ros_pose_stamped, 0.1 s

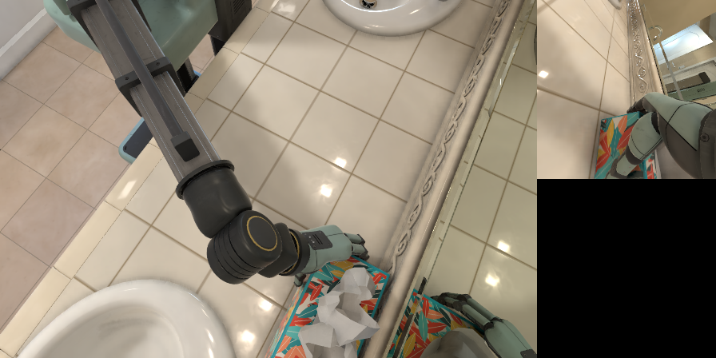R 319 725 47, 23 40 -89, -86 51 1, 96, tips 15 -12 123, 21 106 124, 4 106 125, -12 107 121. Camera 387 641 601, -27 -15 -95, -50 87 0
pose: {position: {x: 0.3187, y: 0.7247, z: 0.0465}, orientation: {x: -0.481, y: 0.845, z: 0.119, w: 0.203}}
gripper: {position: 0.0960}
thumb: {thumb_x: 0.0154, thumb_y: -0.0124, thumb_z: 0.1230}
index: {index_x: 0.0211, index_y: 0.1057, index_z: 0.1242}
middle: {middle_x: 0.0040, middle_y: 0.1063, middle_z: 0.1253}
ring: {ring_x: -0.0122, ring_y: 0.1066, ring_z: 0.1214}

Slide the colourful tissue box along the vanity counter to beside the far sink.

pose: {position: {x: 0.3585, y: 0.7264, z: 0.0464}, orientation: {x: -0.480, y: 0.845, z: 0.118, w: 0.206}}
thumb: {thumb_x: 0.0149, thumb_y: -0.0119, thumb_z: 0.1231}
index: {index_x: 0.0211, index_y: 0.1056, index_z: 0.1243}
middle: {middle_x: 0.0039, middle_y: 0.1062, middle_z: 0.1253}
ring: {ring_x: -0.0124, ring_y: 0.1056, ring_z: 0.1220}
